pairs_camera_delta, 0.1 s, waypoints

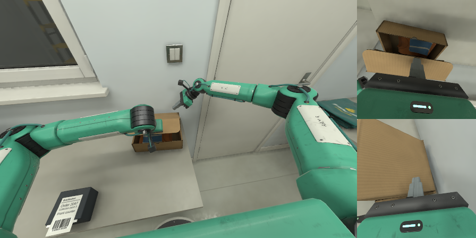R -24 -71 741, -70 50 51, -6 -75 65, 0. L -129 60 577, -8 30 95, -99 7 -11, 0. Base. Camera 645, 0 -73 -69

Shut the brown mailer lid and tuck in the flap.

R: position x=+0 y=+0 z=+0 rotation rx=+0.0 ry=-0.3 rz=+0.4 grip=+3 | L: position x=+0 y=+12 z=+7 rotation rx=+0.1 ry=+0.4 rz=-0.3 grip=+2 | base forward=+0 left=+0 turn_left=+0.0
